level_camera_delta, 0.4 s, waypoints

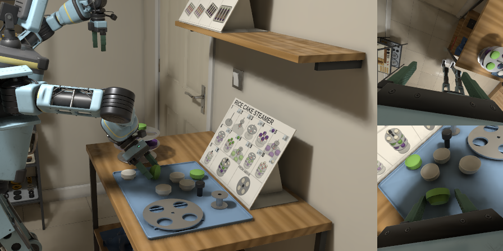R -114 691 1515, 67 70 -25, -35 -1 -94, 69. L -409 321 2088, 0 100 0, 48 0 -88, 110. Base. Camera 725, 1 32 95, 100 -2 0

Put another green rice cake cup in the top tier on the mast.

R504495499519500550500 L500500500 B500500500
